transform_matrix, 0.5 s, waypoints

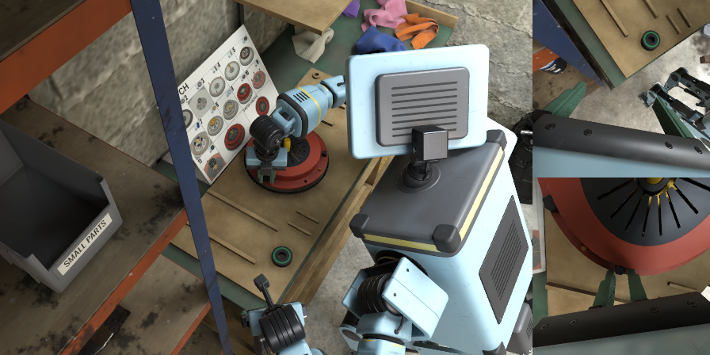R 530 47 71, 0 0 -100, -86 -51 -1, 21. L 289 398 154, 33 -35 -88, -72 -70 0, 110. Base. Camera 89 724 1237, 31 -48 -82, -84 -55 0
right matrix: 0.511 -0.859 0.004 0.530 -0.859 -0.511 0.004 0.047 -0.001 -0.005 -1.000 0.071; gripper: 0.021
left matrix: 0.611 -0.719 0.331 0.289 -0.630 -0.695 -0.346 0.398 0.479 0.003 -0.878 0.154; gripper: 0.110
base: 0.000 0.000 0.000

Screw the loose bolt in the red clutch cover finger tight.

right matrix: 0.482 -0.876 -0.004 0.530 -0.876 -0.482 0.001 0.047 -0.003 0.003 -1.000 0.071; gripper: 0.000
